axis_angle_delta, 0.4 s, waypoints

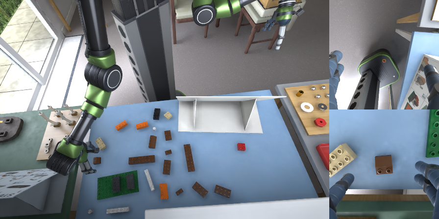R 192 -583 46, 0 0 -100, 88 -48 0, 99, tips 0 -59 146, 12 58 147, -12 57 147. L 328 440 252, 0 0 -100, 82 -58 0, 126, tips 0 75 145, 12 -74 147, -12 -74 147. Base. Camera 634 -374 863, -46 24 -86, 60 79 -10

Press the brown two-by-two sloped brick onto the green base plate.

right position: 0.2 0.1 -1.3; rotation: -0.91 -0.40 -0.11 0.1; gripper: 6.5; thumb: 0.0 1.8 0.0; index: 0.0 -1.8 0.0; middle: 0.0 -2.0 0.0
left position: 0.0 0.0 0.0; rotation: -0.71 -0.70 -0.04 0.1
